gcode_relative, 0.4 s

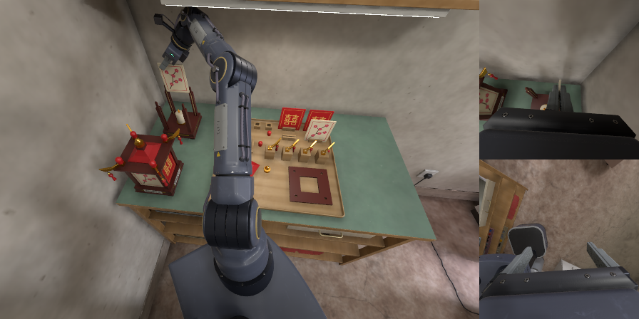R 342 -463 348, 0 0 -100, 0 -100 0, 110. L 97 863 288, -57 40 -72, 57 82 1, 3. Base. Head 62 55. Camera 5 65 723, 27 51 -82, 88 -47 0

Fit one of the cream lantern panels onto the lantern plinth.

T1 G91 G1 X0.0 Y0.3 Z0.1
T2 G91 G1 X-0.5 Y7.1 Z-0.7 A-0.6 B-0.4 C0.3 S0.3
